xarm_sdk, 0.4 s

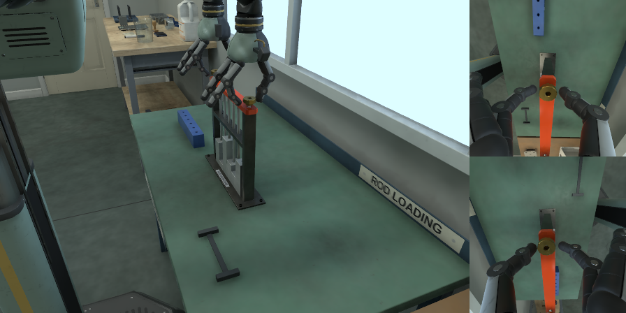R 448 -54 298, 0 0 -100, -100 -5 0, 35, tips 0 -28 145, 23 100 131, 0 25 147, -23 100 132. L 447 197 297, 0 0 -100, 100 -3 0, 36, tips 0 28 145, 23 -100 131, 0 -26 146, -23 -101 131. Base. Camera 158 -751 570, 30 82 -49, 94 -35 -1
right.set_servo_cartesian([447.8, -53.8, 298.4, -179.9, -0.1, -87.3])
right.set_gripper_position(238)
right.move_thumb(0.0, -27.6, 144.9)
right.move_index(23.0, 100.1, 131.4)
right.move_middle(0.0, 25.5, 146.7)
right.move_ring(-23.0, 99.5, 131.7)
left.set_servo_cartesian([446.9, 196.7, 297.3, 179.9, 0.1, 88.2])
left.set_gripper_position(243)
left.move_thumb(0.0, 27.9, 144.7)
left.move_index(23.0, -100.0, 131.0)
left.move_middle(0.0, -25.8, 146.3)
left.move_ring(-23.0, -100.8, 130.9)
base.move(0.0, 0.0, 0.0)

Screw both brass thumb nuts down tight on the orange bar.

right.set_servo_cartesian([448.4, -54.6, 298.0, -180.0, 0.0, -33.0])
right.set_gripper_position(240)
right.move_thumb(0.0, -26.8, 144.7)
right.move_index(23.0, 101.5, 129.8)
right.move_middle(0.0, 25.8, 146.7)
right.move_ring(-23.0, 102.0, 130.0)
left.set_servo_cartesian([447.0, 195.8, 297.7, 180.0, 0.1, 142.6])
left.set_gripper_position(242)
left.move_thumb(0.0, 28.4, 144.0)
left.move_index(23.0, -103.0, 129.0)
left.move_middle(0.0, -25.4, 146.3)
left.move_ring(-23.0, -101.5, 129.9)
